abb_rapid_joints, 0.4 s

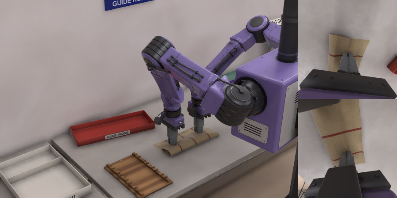R joints 99 19 53 101 -69 -65 14, 437 -51 827, 0 0 -100, 99 -14 0, 4. L joints 114 9 33 101 -53 -44 -21, 456 92 827, 0 0 -100, 99 -14 0, 4. Torso joints 780. Base. Camera -582 1209 1815, 64 -61 -46, -70 -72 -2
T_ROB_R: MoveAbsJ [99.3,18.5,53.3,100.6,-68.6,-64.9,13.7], vmax, fine, tool0;
T_ROB_R: g_MoveTo 4.3;
T_ROB_L: MoveAbsJ [114.4,9.2,32.9,100.8,-52.8,-43.7,-21.0], vmax, fine, tool0;
T_ROB_L: g_MoveTo 4.3;
Set_torso [780.2];
Set_base [0.0,0.0,0.0];

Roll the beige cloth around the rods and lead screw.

T_ROB_R: MoveAbsJ [100.3,18.8,53.7,100.6,-67.2,-65.6,13.1], vmax, fine, tool0;
T_ROB_R: g_MoveTo 7.7;
T_ROB_L: MoveAbsJ [115.2,9.7,33.5,100.7,-51.6,-44.9,-21.6], vmax, fine, tool0;
T_ROB_L: g_MoveTo 7.1;
Set_base [0.1,0.0,0.0];
